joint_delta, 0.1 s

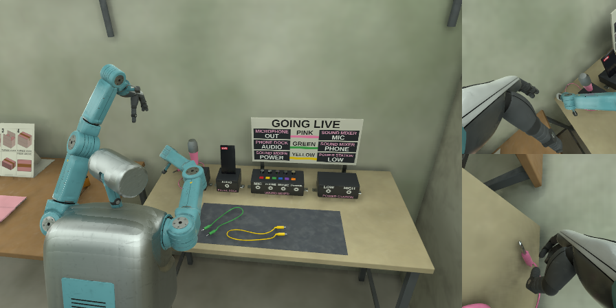R joints 114 -2 -95 47 56 -54 8, 804 -16 18, 40 -42 -81, 74 68 1, 14, tips 17 26 106, 17 68 108, 6 44 74. L joints 164 -10 -59 23 70 -115 33, 542 30 446, 0 0 -100, -100 0 0, 96, tips 15 12 123, 21 -106 124, 4 -106 125. Torso joints 85. Base. Camera -618 -588 967, 84 17 -51, 17 -98 -6

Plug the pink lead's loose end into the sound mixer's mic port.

R494521504542499501514499t500500500i501500500m500500500 L500501500501500500501500
